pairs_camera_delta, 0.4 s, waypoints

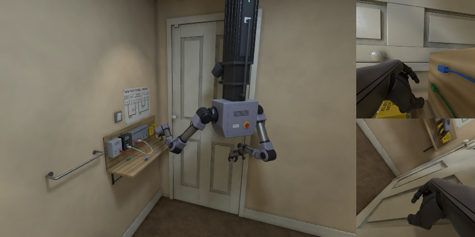R 540 420 1872, 6 78 63, -93 -19 32, 15, tips 14 25 124, 22 67 126, 5 43 74, -11 40 66, -27 38 59. L -176 177 1949, -43 46 78, -73 32 -60, 21, tips 14 -21 124, 23 -72 126, 5 -43 74, -11 -40 66, -27 -38 59. Base. Camera 1532, 0 -97 -24

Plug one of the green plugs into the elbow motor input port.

R: position x=+0 y=+0 z=+0 rotation rx=-0.1 ry=+0.0 rz=+0.0 grip=-1 thumb thumb_x=+0 thumb_y=+0 thumb_z=+0 index index_x=+0 index_y=+1 index_z=+0 middle middle_x=+0 middle_y=+0 middle_z=+0 ring ring_x=+0 ring_y=+0 ring_z=+0 little little_x=+0 little_y=+0 little_z=+0 | L: position x=-2 y=+22 z=+54 rotation rx=-0.2 ry=+15.2 rz=+4.2 grip=-1 thumb thumb_x=+0 thumb_y=+0 thumb_z=+0 index index_x=+0 index_y=+0 index_z=+0 middle middle_x=+0 middle_y=+0 middle_z=+0 ring ring_x=+0 ring_y=+0 ring_z=+0 little little_x=+0 little_y=+0 little_z=+0 | base forward=+0 left=+0 turn_left=+0.0
